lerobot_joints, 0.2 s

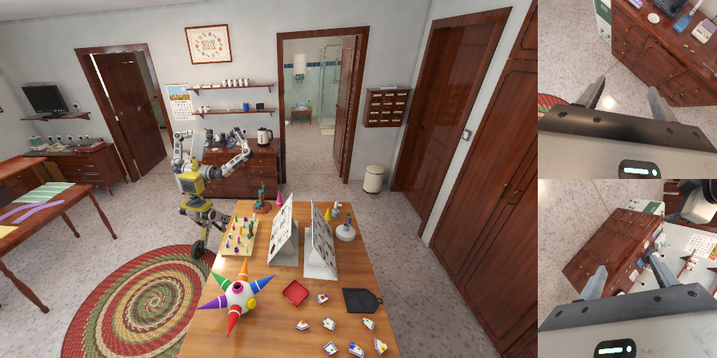R joints 137 49 -100 94 -48 66 -124, 457 -113 394, 39 64 -66, -4 73 68, 74. L joints 147 15 -114 91 -78 101 105, 459 133 354, 50 50 -71, 71 -70 0, 74. Torso joints 301. Base. Camera -1365 -1244 1176, 80 32 -51, 34 -94 -6
{"right_j1.pos": 137.2, "right_j2.pos": 48.9, "right_j3.pos": -99.6, "right_j4.pos": 93.8, "right_j5.pos": -48.4, "right_j6.pos": 65.6, "right_j7.pos": -123.6, "right_grip.pos": 67, "left_j1.pos": 147.4, "left_j2.pos": 14.6, "left_j3.pos": -113.9, "left_j4.pos": 91.0, "left_j5.pos": -78.4, "left_j6.pos": 101.0, "left_j7.pos": 104.7, "left_grip.pos": 67, "t1.pos": 301.1, "forward.pos": 0.0, "left.pos": 0.0, "turn_left.pos": 0.0}

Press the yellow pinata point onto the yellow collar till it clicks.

{"right_j1.pos": 137.2, "right_j2.pos": 49.0, "right_j3.pos": -99.6, "right_j4.pos": 93.7, "right_j5.pos": -48.4, "right_j6.pos": 65.7, "right_j7.pos": -123.7, "right_grip.pos": 67, "left_j1.pos": 147.3, "left_j2.pos": 14.4, "left_j3.pos": -113.9, "left_j4.pos": 90.9, "left_j5.pos": -78.4, "left_j6.pos": 101.0, "left_j7.pos": 104.7, "left_grip.pos": 67, "t1.pos": 301.1, "forward.pos": 59.0, "left.pos": -3.5, "turn_left.pos": -6.1}
